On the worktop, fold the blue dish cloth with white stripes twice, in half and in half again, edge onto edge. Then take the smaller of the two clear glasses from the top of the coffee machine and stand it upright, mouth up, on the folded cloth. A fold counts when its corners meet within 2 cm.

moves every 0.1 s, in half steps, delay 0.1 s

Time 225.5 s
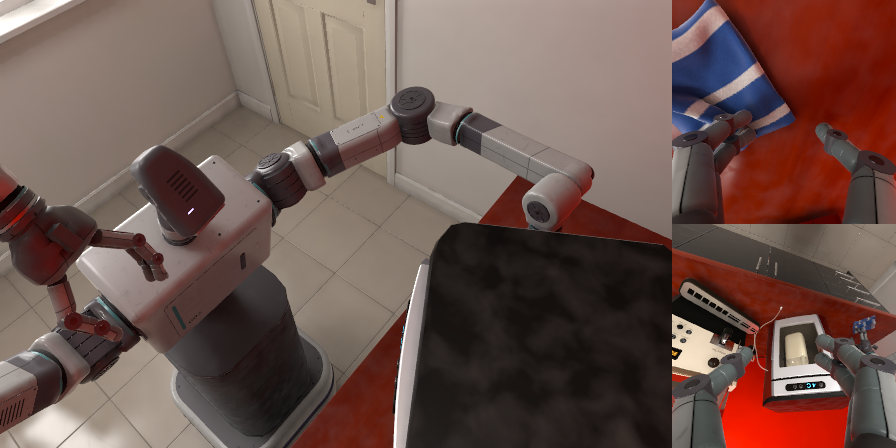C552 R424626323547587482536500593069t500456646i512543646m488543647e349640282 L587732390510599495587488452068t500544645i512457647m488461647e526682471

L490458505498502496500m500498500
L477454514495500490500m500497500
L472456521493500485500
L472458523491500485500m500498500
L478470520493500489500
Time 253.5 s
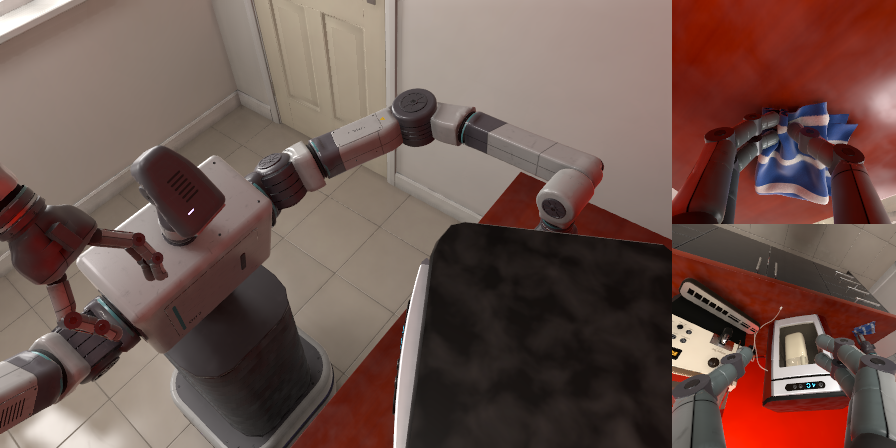C552 R424626324547587482536500593069t500456646i512543646m488543647e350640282 L593733397509600500401509489008t500512644i512487646m488487646e527682469

L498502502499500512500
L494500501
L492500501
L492498501
L490498501
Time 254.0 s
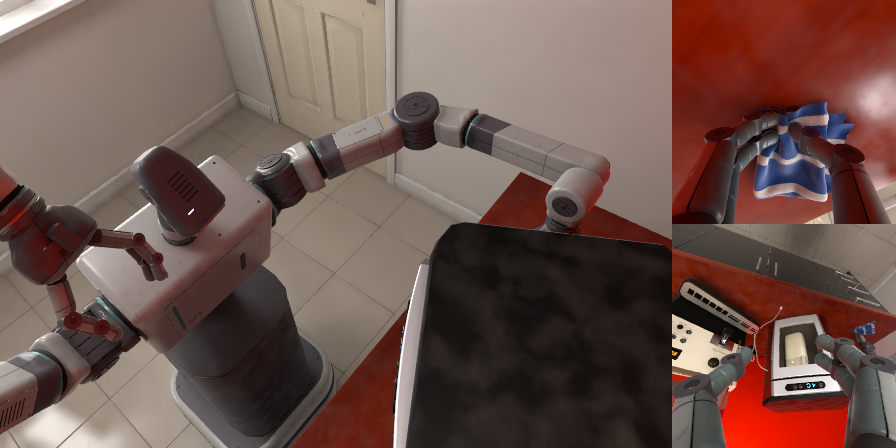C552 R424626324547587482536500593069t500456646i512543646m488543647e350640282 L593734397501600500401501489009t500513644i512487646m488487646e528683466

L490500501
hold
hold
hold
L492500501t500503501i500498500m500499500
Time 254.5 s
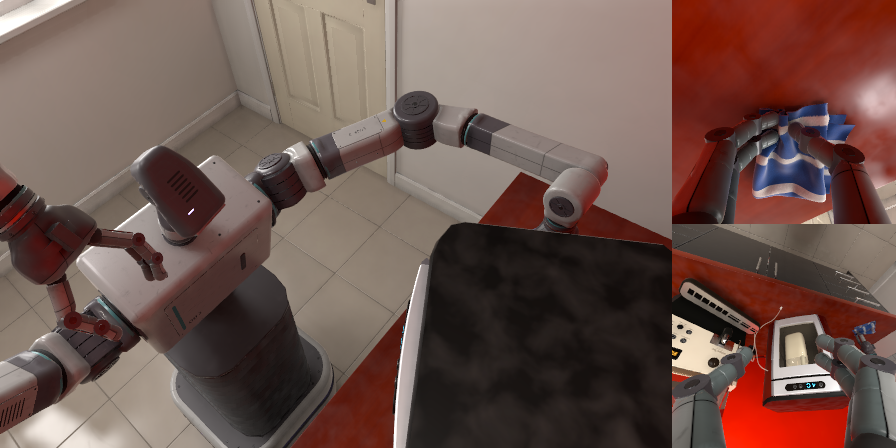C552 R424626324547587482536500593069t500456646i512543646m488543647e350640282 L592734397502600500401501489009t500513644i512486646m488486646e528683467

L486500499t500508501i500494500m500494500
L482500498t500512501i500490500m500490500
L484500497t500512500i500490500m500489500
Lt500511501m500491501
L494500501t500509501m500492501
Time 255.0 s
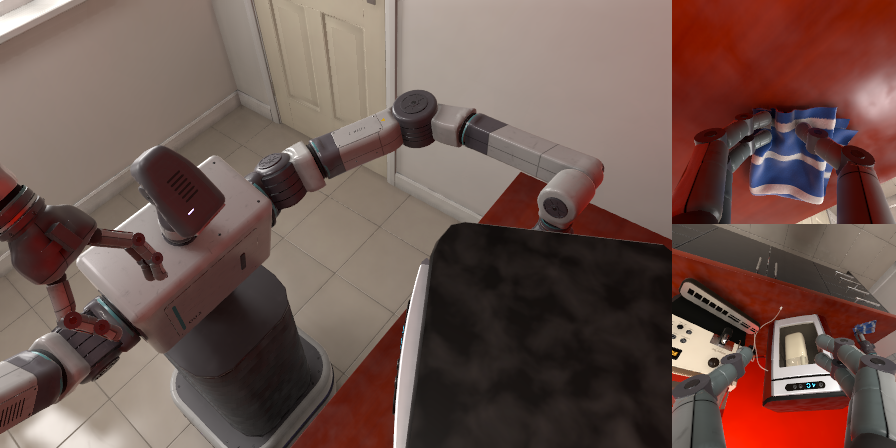C552 R424626324547587482536500593069t500456646i512543646m488543647e350640282 L589734396501600500401501489028t500523644i512477646m488478646e527683468

Lt500508501
Lm500494500
Lt500506501m500495500
Lt500506501
Lt500498500i500502500m500502500
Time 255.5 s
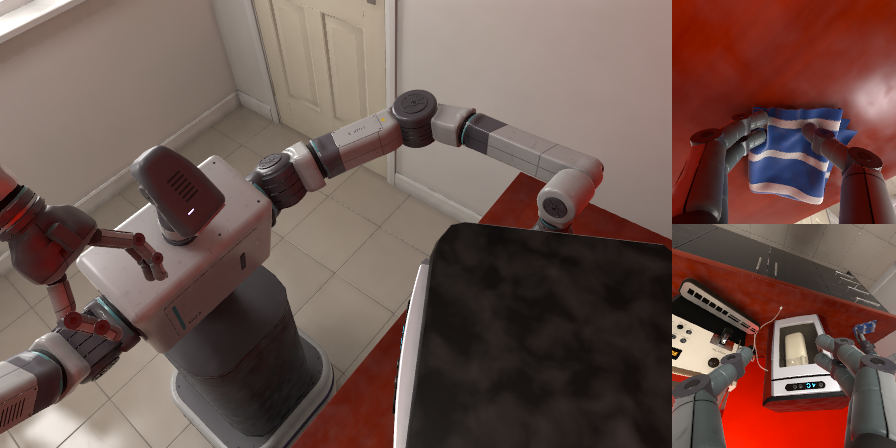C552 R424626324547587482536500593069t500456646i512543646m488543647e350640282 L589734396501600500401501489038t500528645i512475646m488472646e527683468

Lt500492499i500506499m500508499
Lt500486497i500509498m500512498
Lt500487497i500509498m500511498
Lt500493499
Lt500499500i500502500m500503500
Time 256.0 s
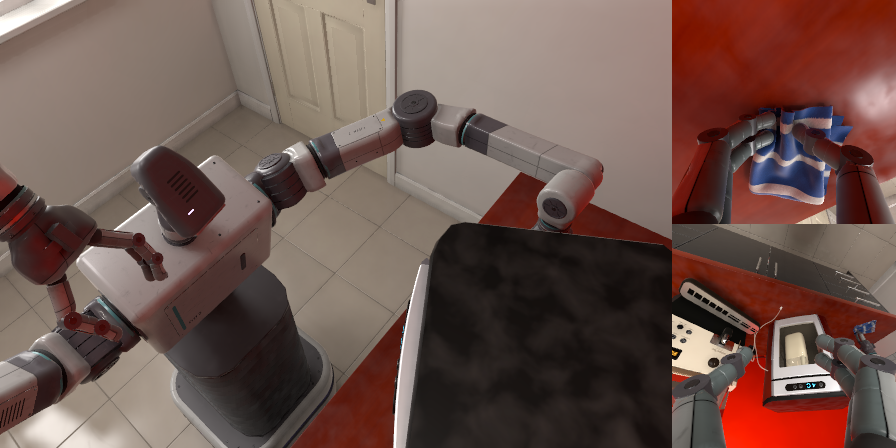C552 R424626323547587482536500593069t500456646i512543646m488543647e350640282 L589734396501600500401501489015t500516642i512484644m488482644e527683468

Lt500502502i500500501m500501501
Lt500503502m500499502
L500496500i500498501
L502496502t500506501i500494501m500495501
L504498504t500510502i500489502m500490501
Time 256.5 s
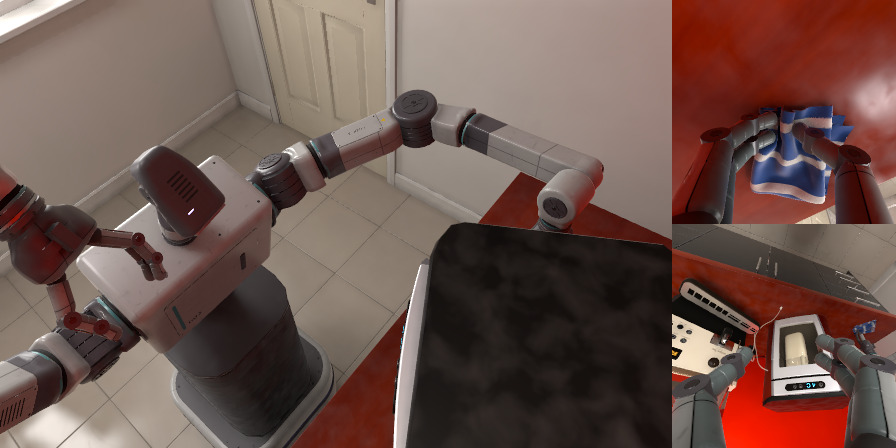C552 R424626324547586482536500593069t500456646i512543646m488543647e350640282 L589734396501600500401501489017t500518644i512484645m488483646e527683468

L506498503t500511501i500488501m500489501
L504498502t500510501m500491501
L502498500t500508500i500494500m500493500
L498494500t500506501i500497500m500495500
L496488498i500499500m500498500
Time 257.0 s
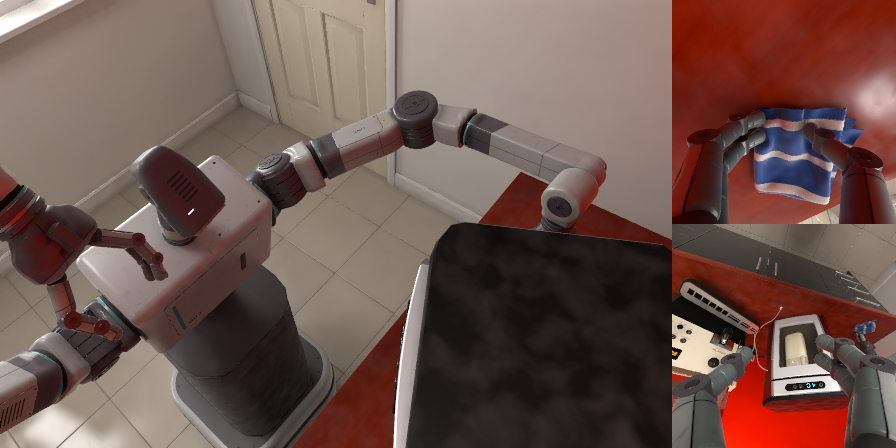C552 R424626324547587482536500593069t500456646i512543646m488543647e350640282 L591734397501600500401501489042t500530645i512471646m488471647e527683468

L496474498
L498454498t500495499i500503499m500504499e503478486
L495442509t500490498i500506499m500507499
L490442527t500488497i500508498m500509498
L482456548t500502501i500498501m500499501
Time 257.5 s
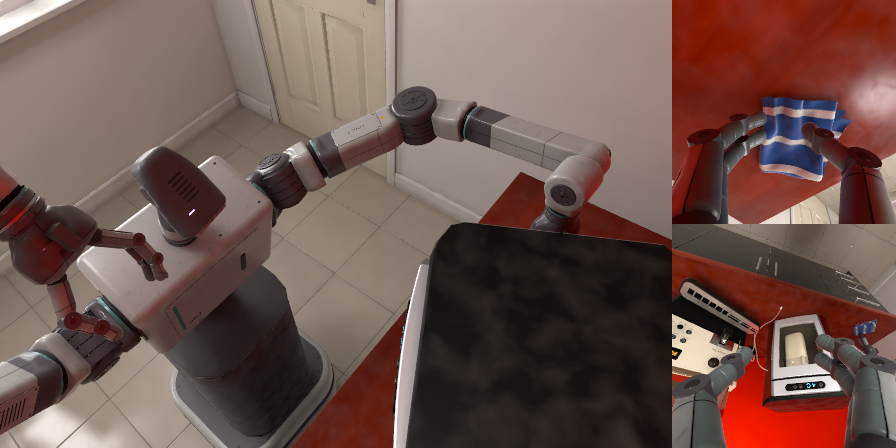C552 R424626323547587482536500593069t500456646i512543646m488543647e350640282 L590724398502600500401501489034t500526645i512474646m488474646e527680467

L476472564500500502500m500496501
L472484571
L476490564t500502500
L482492546
L490496521
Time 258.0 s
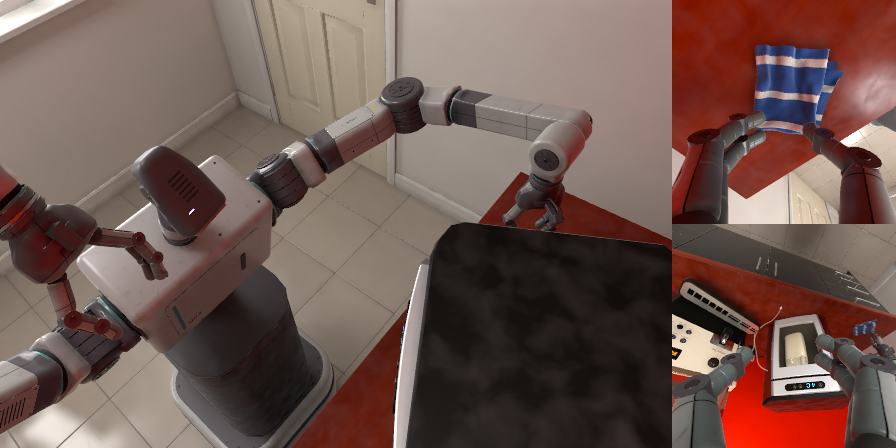C552 R424625324547587482536500593069t500456646i512543646m488543647e350640282 L585719414501600499401501489040t500529646i512472647m488472646e522682480

hold
hold
hold
L488506477500502504500t500495500i500505500m500505500
L477514450501504506500t500494499i500505499m500504499
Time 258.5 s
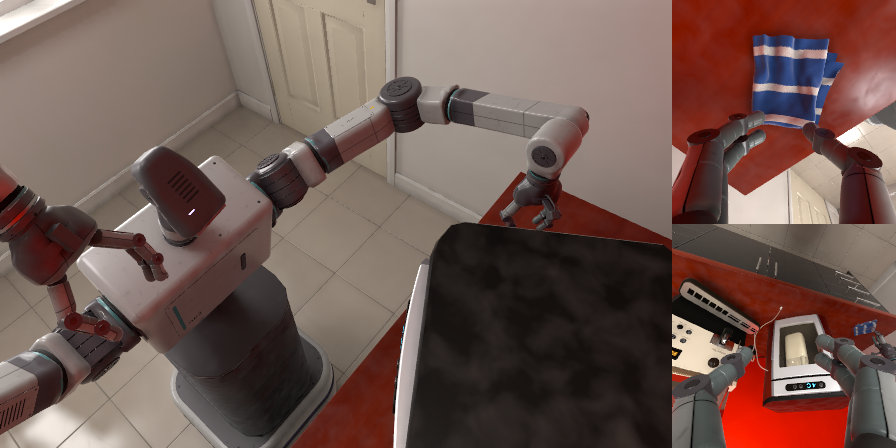C552 R424626323547587482536500593069t500456646i512543646m488543647e350640282 L584720415500600500401500489040t500529645i512472647m488472646e521683482

L472520432501504506500t500498500i500502500m500501500
L469520428499504506500t500497500i500503500m500502500e516488458
L472522438499504506500t500489497i500509498m500508498
L478522454498504504500t500498500i500502500m500501500
L488524475t500503501i500499501m500499501
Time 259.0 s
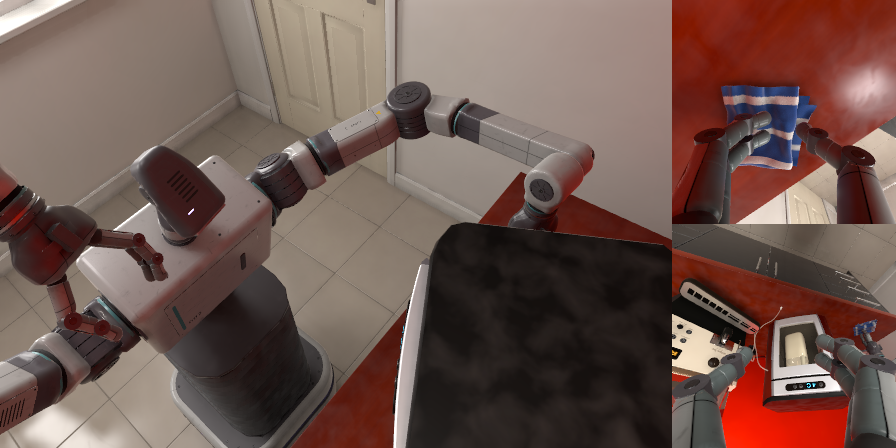C552 R424626323547587482536500593069t500456646i512543646m488543647e350640282 L578726399494600500400494493023t500519644i512480646m488479645e525681474

L493524489
L496524496
L496522500i500499500
L498512502
hold
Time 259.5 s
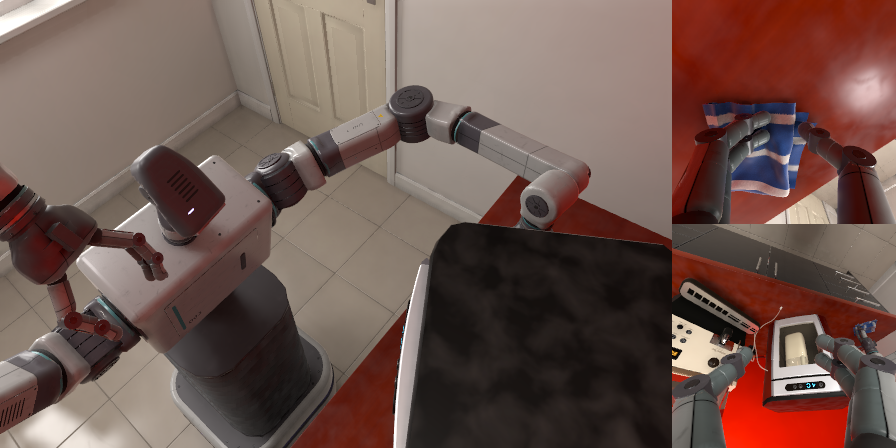C552 R424626324547587482536500593069t500456646i512543646m488543647e350640282 L577733396494600500400494494030t500524646i512477647m488476647e526683473

hold
hold
L502498502t500495500i500505500m500505500
L506500501
L508500501t500495500i500505500m500505500
